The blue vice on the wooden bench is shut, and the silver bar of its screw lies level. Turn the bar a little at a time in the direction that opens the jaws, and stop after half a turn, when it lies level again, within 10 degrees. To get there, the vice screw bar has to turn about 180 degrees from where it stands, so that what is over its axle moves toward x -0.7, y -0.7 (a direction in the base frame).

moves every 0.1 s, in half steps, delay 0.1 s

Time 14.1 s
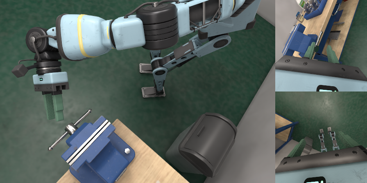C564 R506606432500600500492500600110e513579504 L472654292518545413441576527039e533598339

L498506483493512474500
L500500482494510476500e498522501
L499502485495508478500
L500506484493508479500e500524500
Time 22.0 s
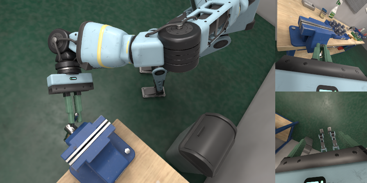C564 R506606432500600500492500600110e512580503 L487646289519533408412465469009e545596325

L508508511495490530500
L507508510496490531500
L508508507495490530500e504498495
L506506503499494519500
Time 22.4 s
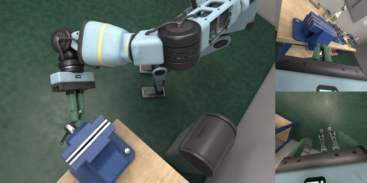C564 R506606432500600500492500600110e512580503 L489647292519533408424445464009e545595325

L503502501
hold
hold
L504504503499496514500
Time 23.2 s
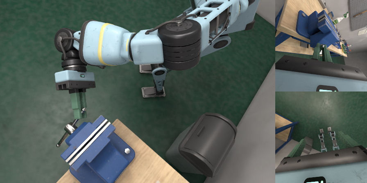C564 R506606432500600500492500600110e512580503 L490650293519533408443427462009e545595325

L506508508495488534500e500496500
L508508507495488534500e497492504
L508510507494486535500
L508510507494486535500
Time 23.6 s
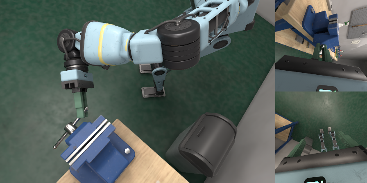C564 R506606432500600500492500600110e512581503 L491652295518534408467414462010e545595326

L506510506494488535500
L506510506493488533500e496504502
L505512504493488533500e492498506
L505512504495486532500
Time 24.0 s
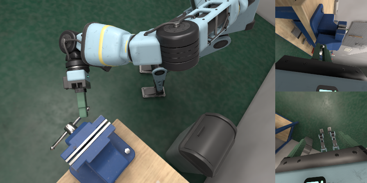C564 R506606432500600500492500600110e512581503 L492655296518534408494407465009e544596326

L505512504494486531500
L504512503493488529500
L504512503494490526500
L504510503497492520500
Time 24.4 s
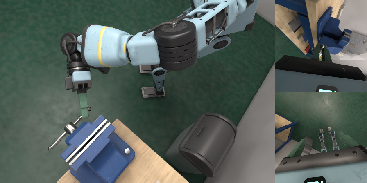C564 R506606432500600500492500600110e512581503 L492657296518534408519407470009e544597326

L503508501499492514500
hold
L503502501501498502500
L503500501
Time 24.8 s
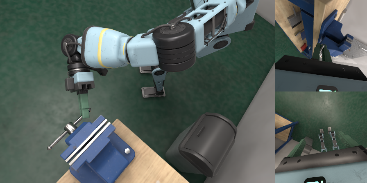C564 R506606432500600500492500600110e512581503 L492659296518533407531409473009e543599326

hold
L503500501500498500533
hold
hold
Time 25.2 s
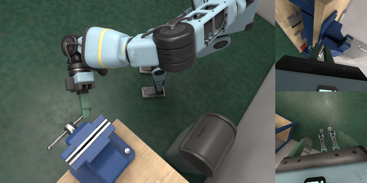C564 R506606432500600500492500600110e512581503 L493659296519533408532409474025e544599326

hold
hold
L499500503
L498498505
L496494514
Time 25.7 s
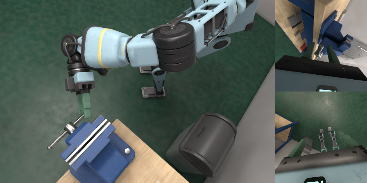C564 R506606432500600500492500600110e512581503 L492659297519534408532409473042e543599326

L495490525
L493484538
L489480547
L487480557
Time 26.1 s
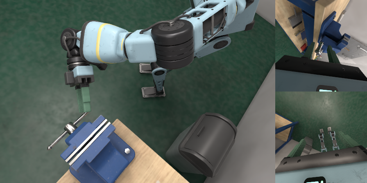C564 R506606432500600500492500600110e512581503 L491657302519534408531409473042e542598328

L486480564
L489480560
L491482555
L490486546e483486527
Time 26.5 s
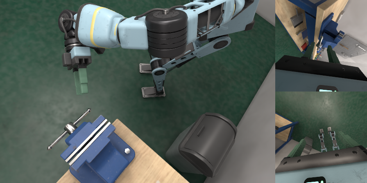C564 R506606432500600500492500600110e512581503 L489652315519534408531409473042e537596334

L491488534
L494490523e490484519
L499496514502500499500
L498494505
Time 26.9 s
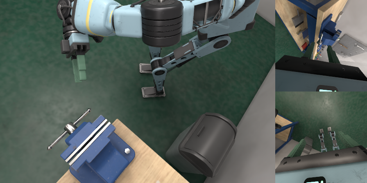C564 R506606432500600500492500600110e512581503 L487650323519533408531409473042e534593339

hold
hold
L500500500
hold
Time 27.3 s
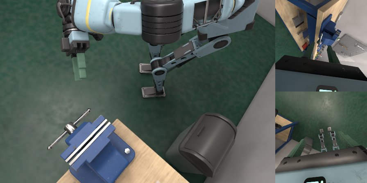C564 R506606432500600500492500600110e512581503 L487649324519534408531409473042e534592339

hold
hold
hold
hold
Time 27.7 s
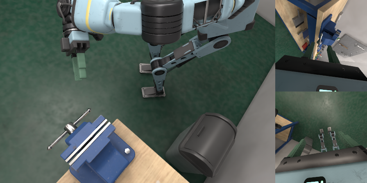C564 R506606432500600500492500600110e512581503 L487649324519534408531409473042e534592339

hold
hold
hold
hold
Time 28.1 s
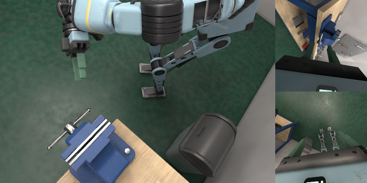C564 R506606432500600500492500600110e512581503 L487649324519534408531409473042e534592339

done
